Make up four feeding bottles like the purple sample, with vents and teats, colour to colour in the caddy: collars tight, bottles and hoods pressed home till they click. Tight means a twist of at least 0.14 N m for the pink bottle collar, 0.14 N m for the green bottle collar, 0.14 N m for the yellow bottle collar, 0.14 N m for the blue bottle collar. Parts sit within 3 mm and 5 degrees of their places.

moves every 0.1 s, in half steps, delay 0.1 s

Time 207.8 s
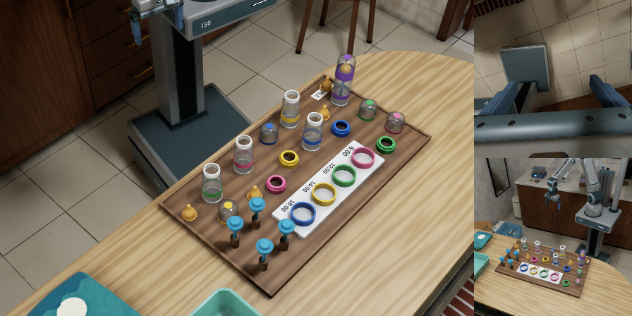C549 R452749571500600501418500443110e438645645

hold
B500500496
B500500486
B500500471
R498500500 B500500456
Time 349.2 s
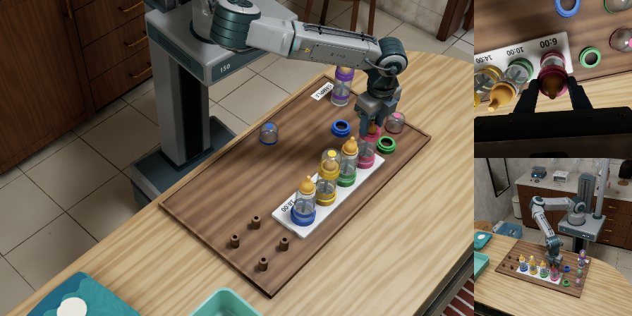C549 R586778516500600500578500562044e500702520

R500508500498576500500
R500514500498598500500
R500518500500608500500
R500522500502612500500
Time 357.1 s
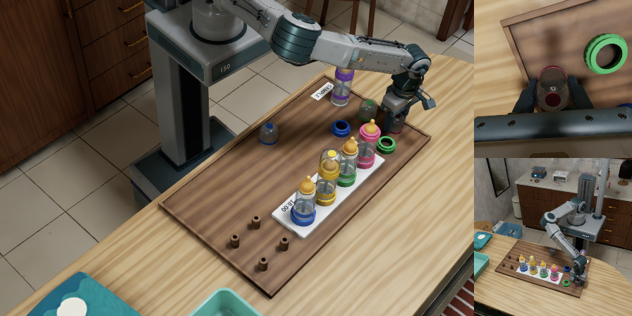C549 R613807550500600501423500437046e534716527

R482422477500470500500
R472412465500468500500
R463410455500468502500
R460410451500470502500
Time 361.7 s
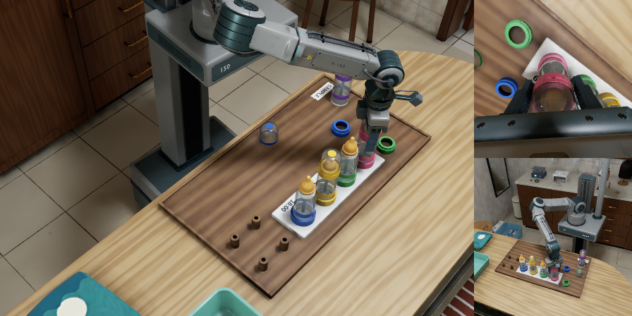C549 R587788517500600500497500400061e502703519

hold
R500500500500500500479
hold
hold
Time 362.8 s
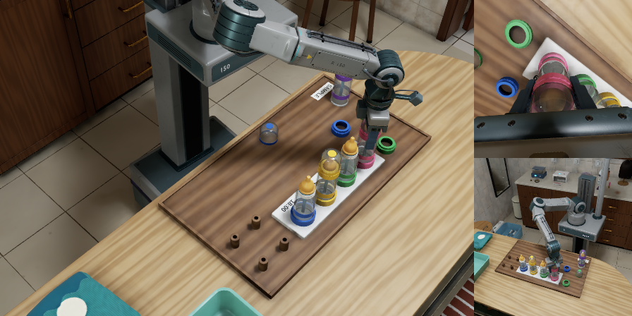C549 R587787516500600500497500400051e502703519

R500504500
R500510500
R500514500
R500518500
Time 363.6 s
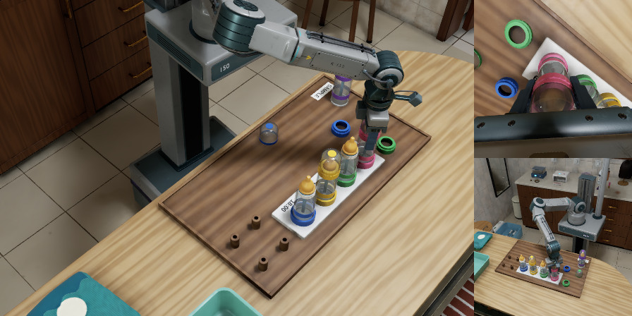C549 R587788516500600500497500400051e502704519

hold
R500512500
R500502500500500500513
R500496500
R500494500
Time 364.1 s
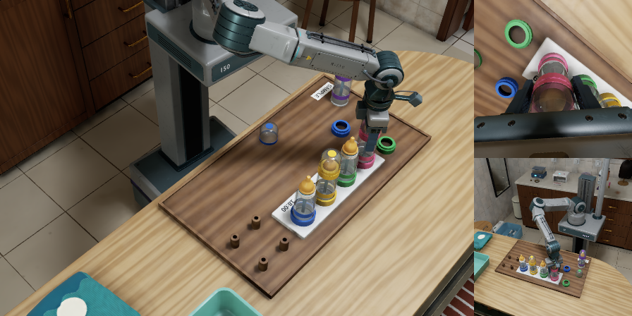C549 R587788516500600500497500400064e502703519

hold
hold
hold
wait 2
R500474500
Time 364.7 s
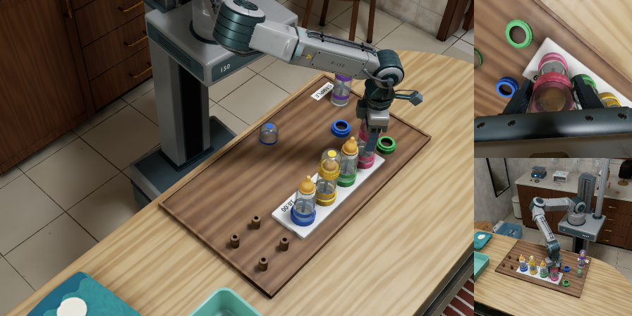C549 R587787516500600500497500400064e502703519

R500444500
R500420500
R500406500500498500500
R502400502500482500500
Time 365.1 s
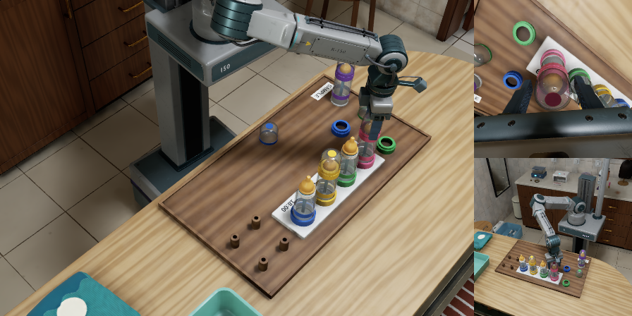C549 R587771516500600500497500400064e500695522

R505406505500464500500
R516432513500448500500
R525462520500438502500e520508499
R534500528500434502500
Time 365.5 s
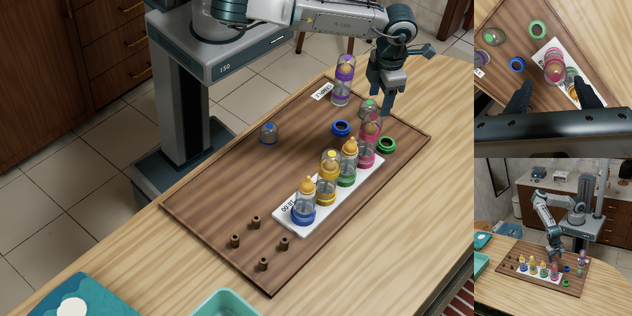C549 R590756519500600499533499406064e501691524

R539532531500434500500
R541562533500436500500
R539580533500438500500
R534590528500444500500e541536497
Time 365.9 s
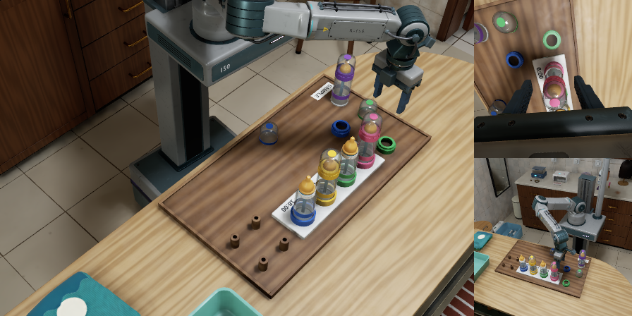C549 R598768526500600500573500432064e510700522

R529594523500448500500e538530500
R523596520500452498500e538522504
R520598516500456498500e534530502
R512590510500460500500e532526503
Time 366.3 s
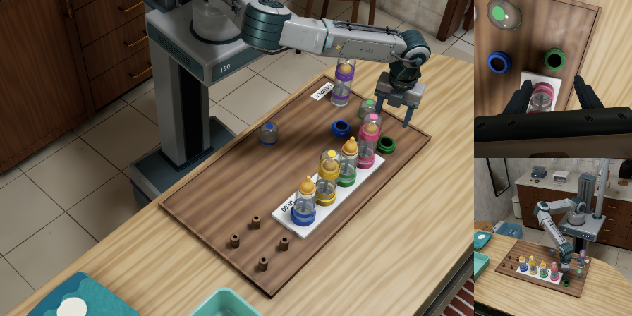C549 R603789531500600500593500463064e519706522

R507580505500466500500e526526502
R504560503500476498500e514526498
R502542502500484498500e505522497
R500520500498490500500
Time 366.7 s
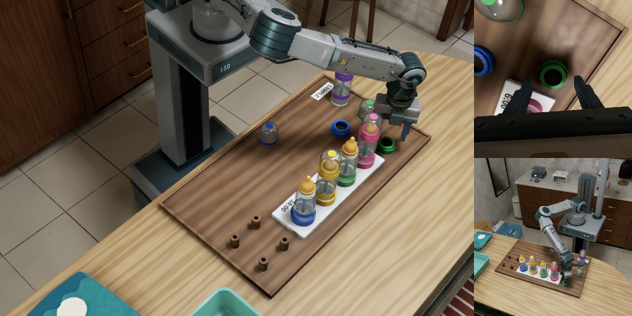C549 R605803531500600500598500482064e523712523

hold
R500498500500500500500
hold
R498502500
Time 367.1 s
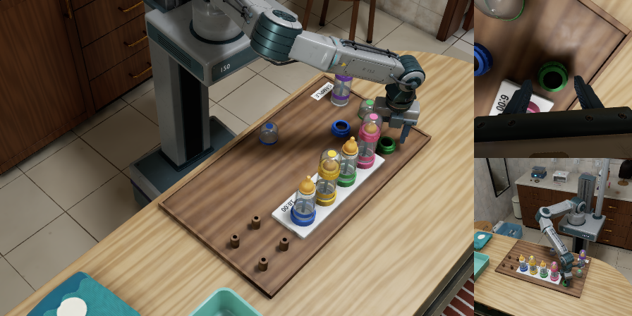C549 R605803531500600500599500484064e523712523

R500510500
R500518500500500500487
R500518500
R500514500
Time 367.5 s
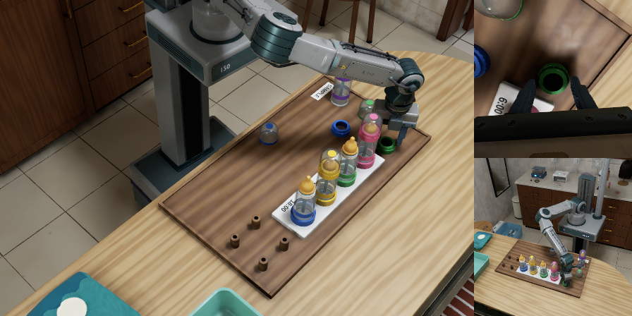C549 R605806531500600500599500484051e523714522

hold
hold
R500500500500500500482
hold
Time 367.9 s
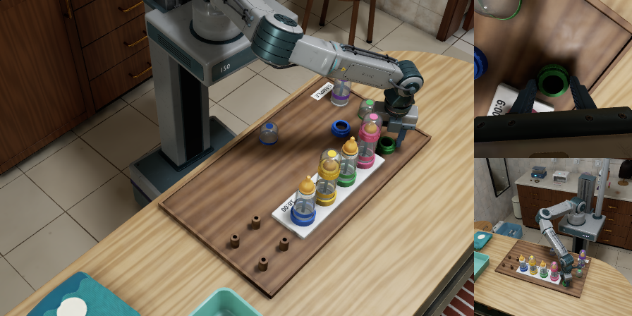C549 R605807531500600500599500484044e523715522

hold
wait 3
R500470500
R500438500
R500410500
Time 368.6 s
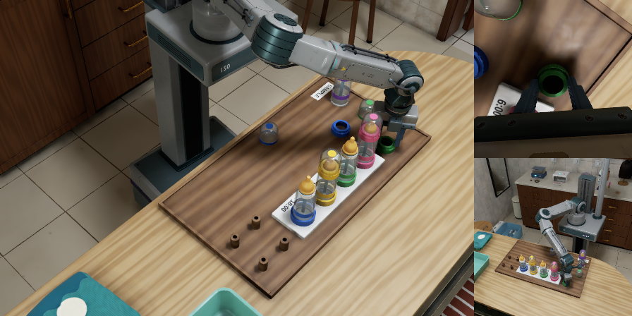C549 R605803531500600500599500484044e522711523

R500396500
R500388500
R496388499500496500500
R484394485500478500500
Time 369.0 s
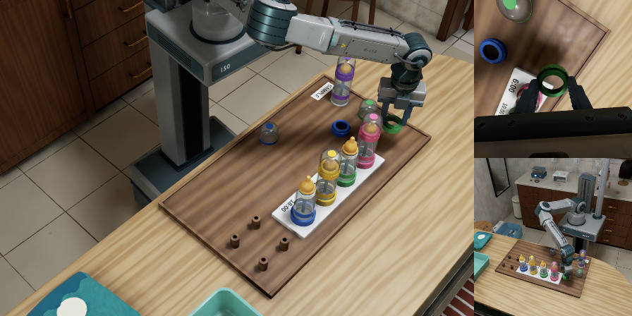C549 R605780531500600500599500484044e518698525

R467402470502458500500
R451412455502454500500
R442422446500458500500
R435434440500460500500
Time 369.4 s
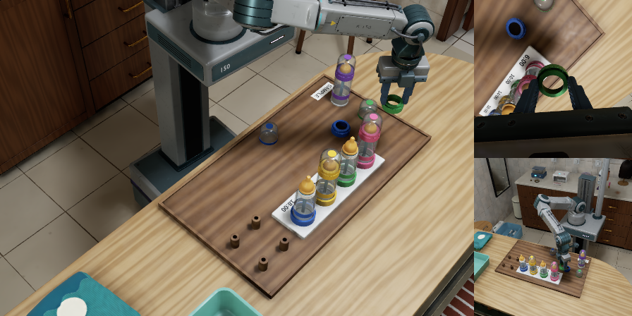C549 R597760524501600500599499513044e507691525

R428448435500460502500
R423468430500456502500
R423492428500452500500
R435536440500452500500
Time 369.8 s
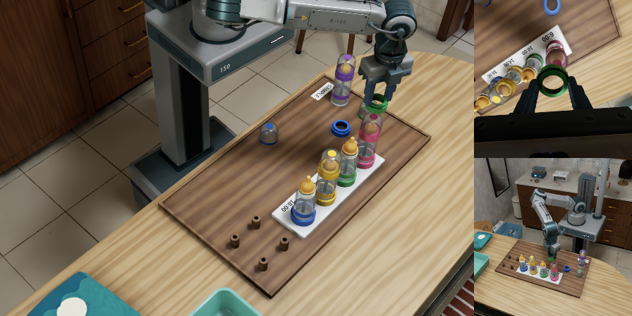C549 R581750510500600500590500543044e492691523

R451574455500454500500
R474590475500466502500
R491586490498482500500e495524491
R498568500498492500500e503510496
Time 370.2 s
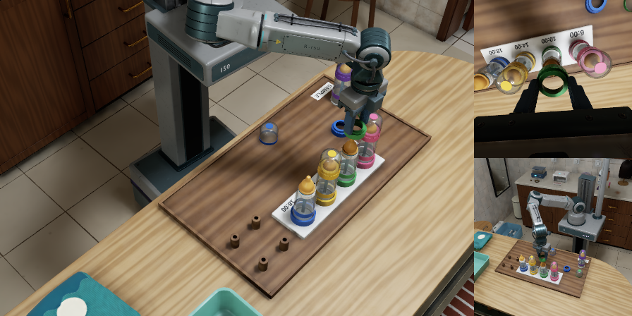C549 R572765501500600501574500567044e486700520

R500546502e503510496
R500524500
hold
hold
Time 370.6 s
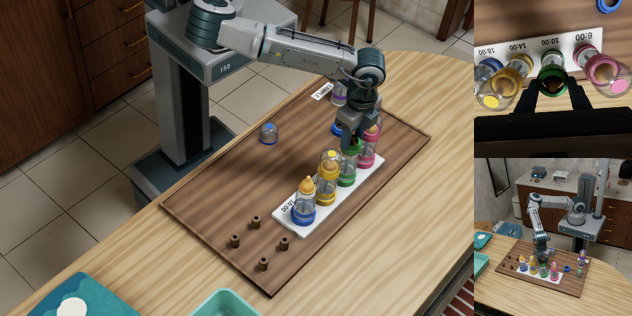C549 R572774501500600500573500569044e487701519

hold
R500508500
R500516500
R500516500
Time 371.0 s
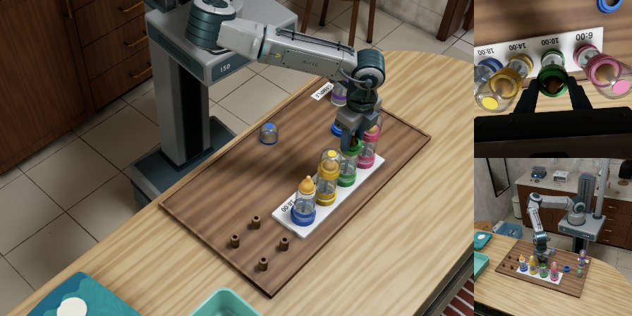C549 R572776501500600500573500569044e487702519

R500510500
hold
hold
hold
R500508500500540500500
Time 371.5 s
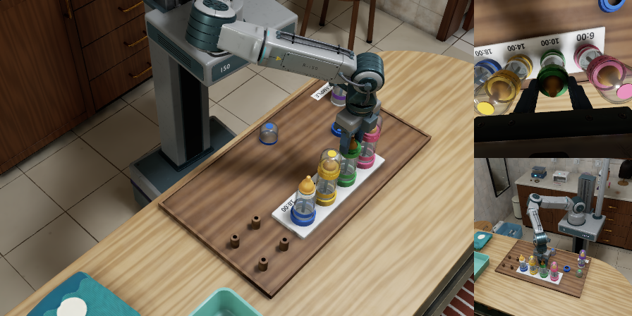C549 R572777501500600500573500569044e487703519

R500514500500580500500
R500514500500600500500
R500518500500610500500
R498522500502616500500
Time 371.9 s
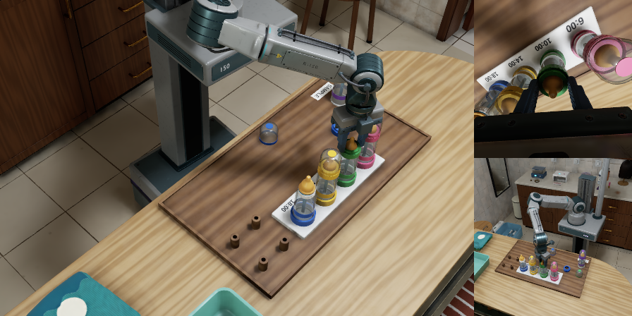C549 R572778501500600499599500517044e489698520

R498526500502616500500
R498524498502616500500
R498526498500618500500
R498526498500618500500
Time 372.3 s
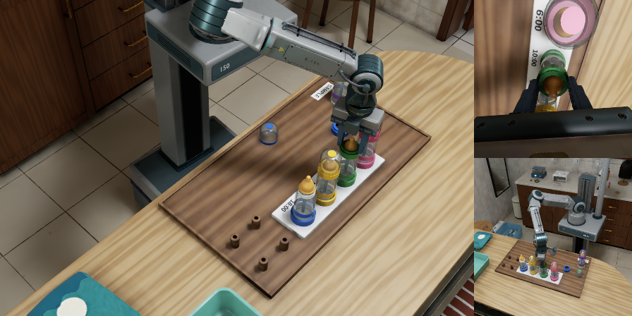C549 R572778501500600500577500436044e491693522

R498524498500616500500
R498522498500616500500
R498518498500616500500
R498516498500618500500
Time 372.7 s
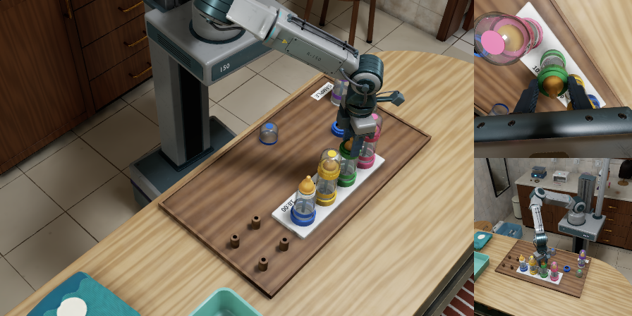C549 R572779501500600500501500400044e494687525

R498512498500618500500
R498508498500616500500e516480513
R498506498500616500500e507492505
R498506498500616500500e502498500
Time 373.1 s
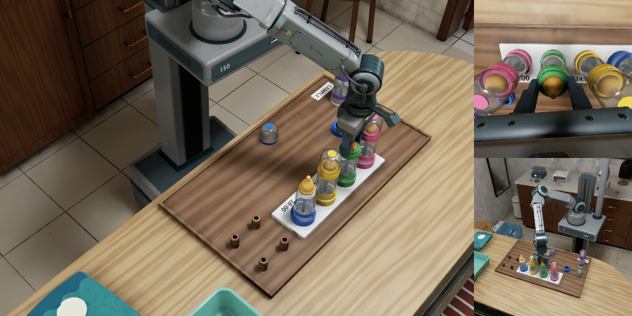C549 R572779501500600500424500435044e497682528

R498506500500616500500e500500500
R498506500500618500500e502500500
R500504500502618500500e500504498
R500504500502616498500e500502498
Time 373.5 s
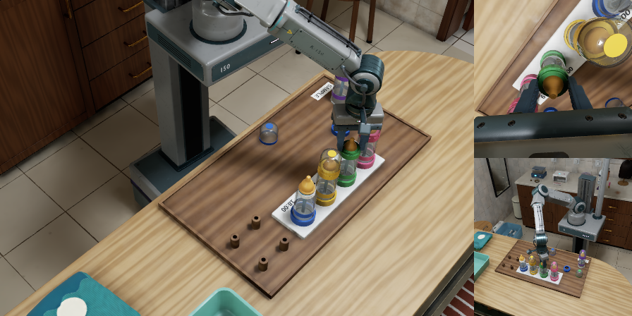C549 R572779501500600499401500517044e497682528

R500504500500616498500e502498500
R500504502500612500500e498502498
R500504500500604500500
R500502500500584498500
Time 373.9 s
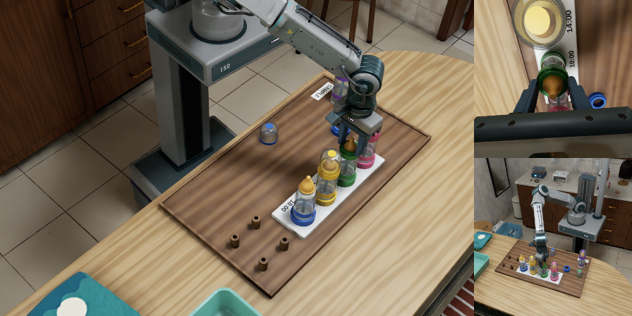C549 R572779501500600500447500585044e498681529

R500498500500560500511
R500498500500532500500
hold
hold
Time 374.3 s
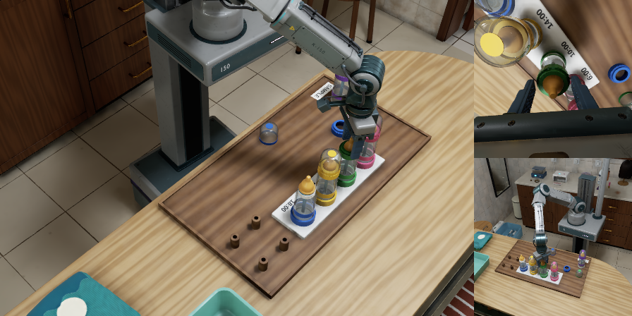C549 R572779501500600500482500598055e500679530

R500500500500494500500
R500498500500462500500
R500498500500426500500
R500498500500404500500
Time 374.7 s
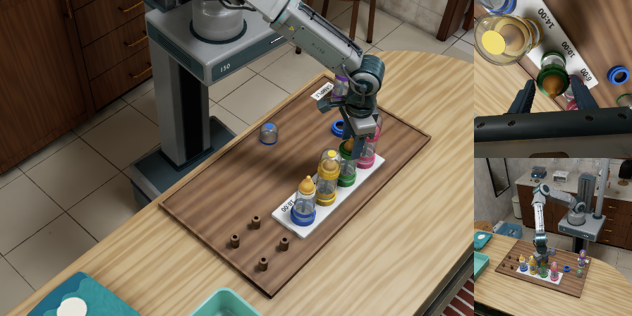C549 R572778501500600500463500593055e498681529

R500500500500392500500
R500502500500388500500
R498502500500388500500
R500500500500386500500
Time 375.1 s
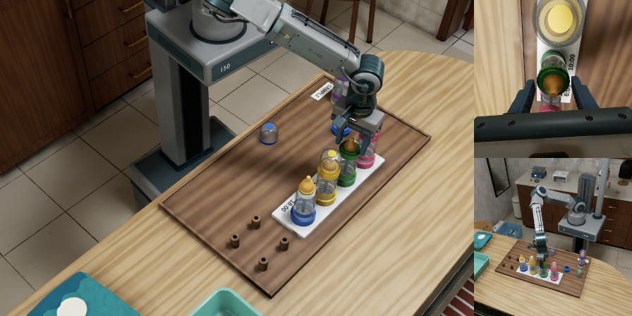C549 R572778501500600500407500538055e493688525

R500500502500386500500
R500500502500388500500
R500502500500388500500
R500502500500386500500
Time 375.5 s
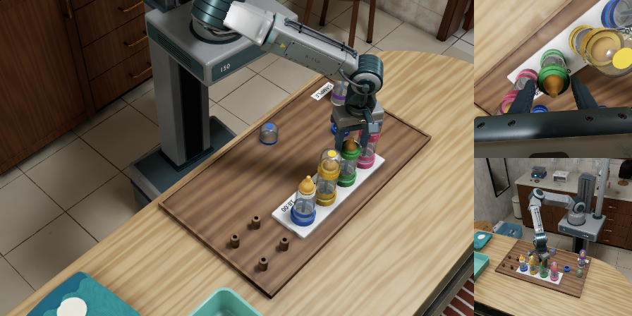C549 R572778501500600500411500455055e490694522

R500500500500386500500
R500500500498388500500e490532488
R500502500498388500500
R500502502500386500500e497516495
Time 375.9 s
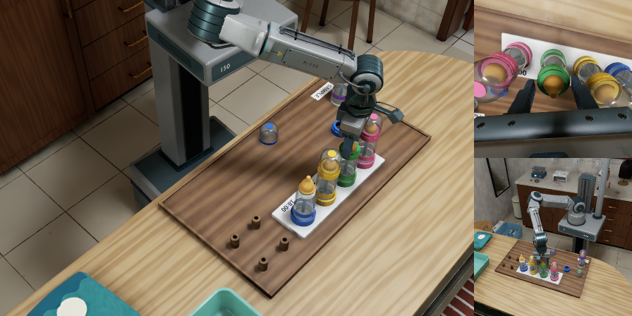C549 R572778501500600500475500403055e487701519

R500500502500386500500e502500500
R500498500500386500500
R500498500500388500500e504496501
R500500500500388500500
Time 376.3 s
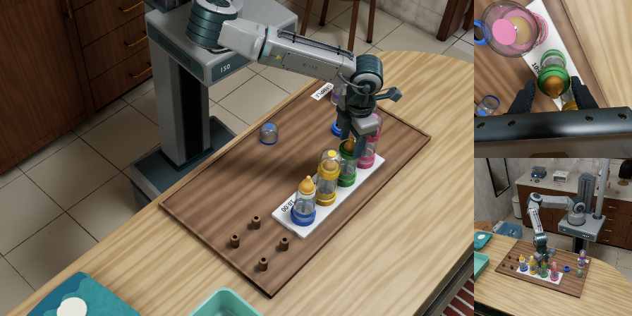C549 R572778501500600500556500417055e487701519

R502500502498386500500e500500500
R500502500500386500500e502494502
R500500500500390500500
R500500500500400500500e498502500
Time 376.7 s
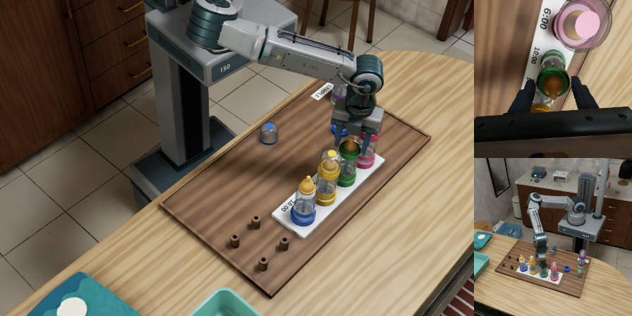C549 R572778501500600500599500487055e488701519

R498500500500414500500e502492502
R500498500500438500500
R502500500500462500478
R500502500500482500500
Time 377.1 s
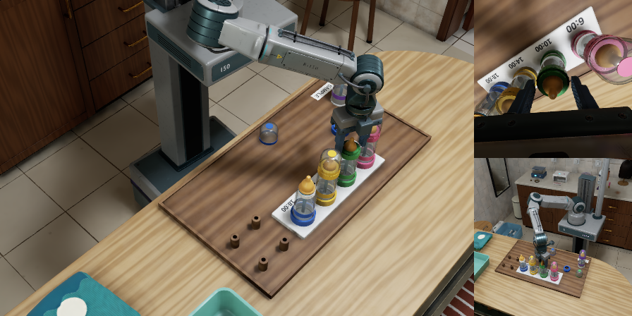C549 R572778501500600500591500542055e488701519

R500500500
hold
hold
hold
R500504500500536500500
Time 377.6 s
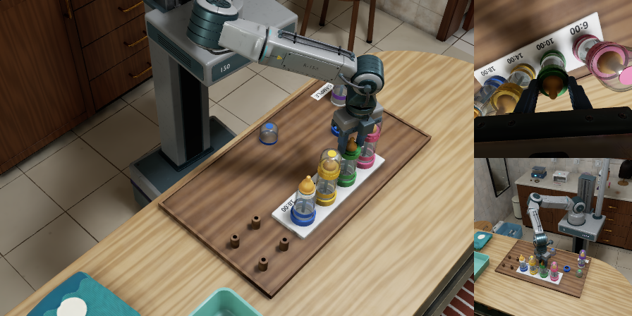C549 R572778501500600500588500547044e488701519

R500508500500576500500
R500514500500598500500
R500518500500608500500
R500522498500612500500
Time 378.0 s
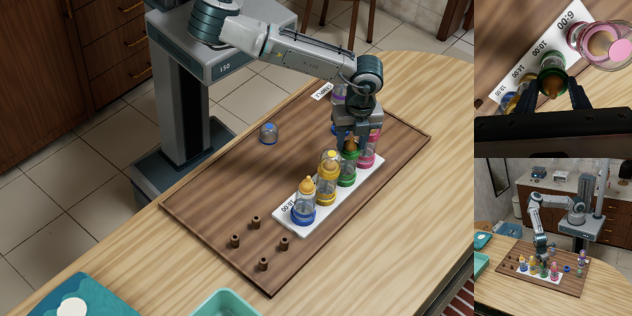C549 R572779501500600500600500493044e489697520

R500524498500614502500
R500524498500614500500
R500524498500614500500
R498522498500614500500e518474513
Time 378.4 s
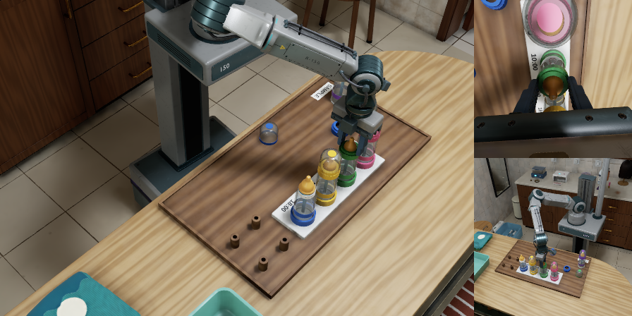C549 R572779501500600500561500421044e492691523

R498520498500614500500e520472516
R498516498500614500500e520474516
R498514498500614500500e522474516
R500514498500612500500e516482511
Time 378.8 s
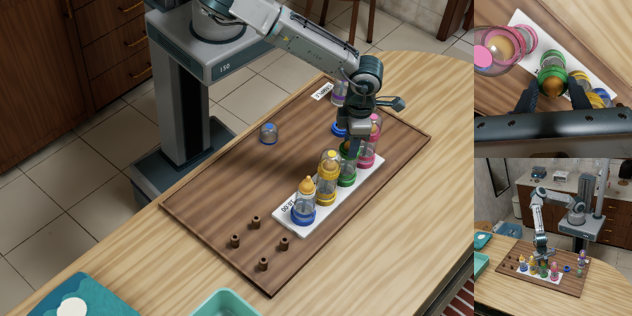C549 R572779501500600500481500402044e496684527

R500514498500612500500e510494504
R500514500500614500500e502502498
R500514500500614500500e500504498
R500514500502614500500e500506498
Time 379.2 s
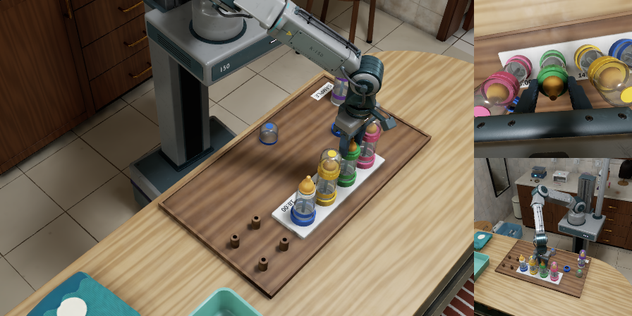C549 R572779501500600499414500448044e497683528

R500514500502610498500e501506496
R500514500500596498500e499506496
R500514500500580500500e502502498
R500514500500564500500e499510496
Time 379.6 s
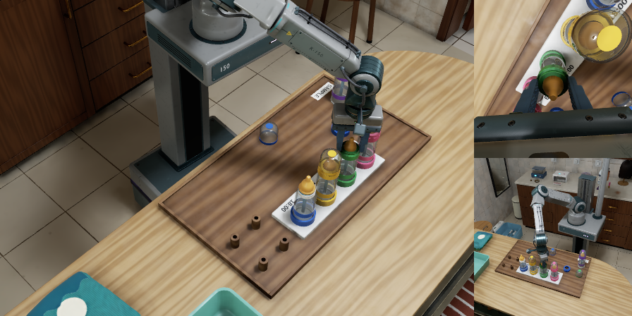C549 R572780501500600500402500521044e497683528

R500514500500552498500e497510493
R500512498500548498500e500504498
R500512498500546500500e506498501
R500512500500546500500e499506496
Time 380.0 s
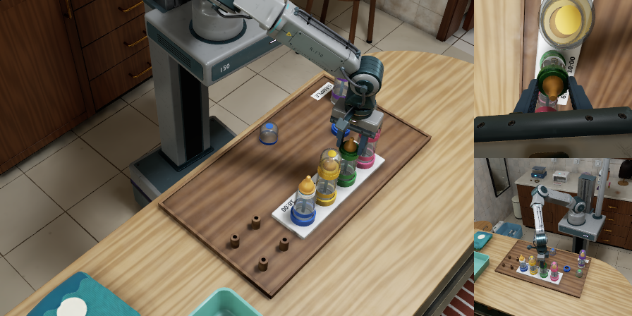C549 R572780501500600500417500556044e497683528

R500512500500544498500e495510493
R500512498500534498500
R500512498500524500500
R500512498500518500500
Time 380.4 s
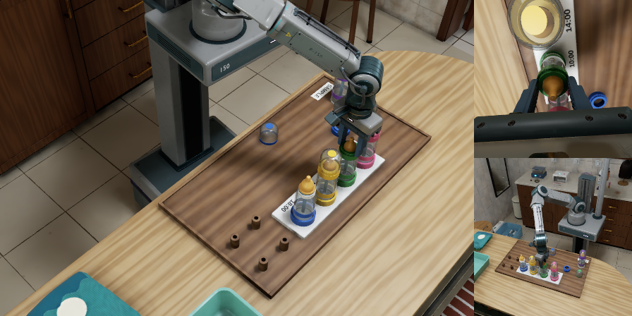C549 R572780501500600500435500576044e497683528

R500502498500494500500
hold
hold
hold
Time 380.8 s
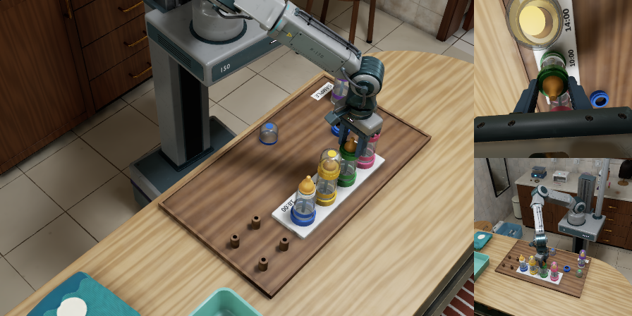C549 R572780501500600500434500576044e497683527

hold
R500500500500500500511
hold
R500498500
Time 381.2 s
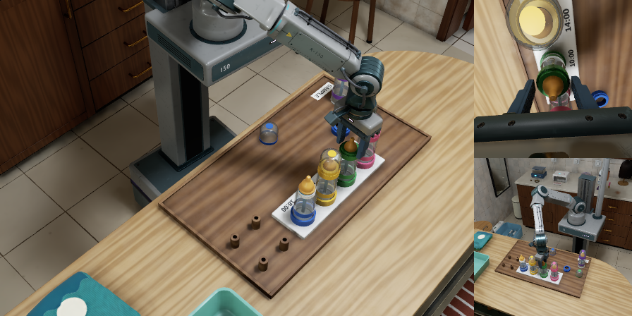C549 R572780501500600500434500576055e497683527

hold
hold
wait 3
R500474500
R500444500500498500500
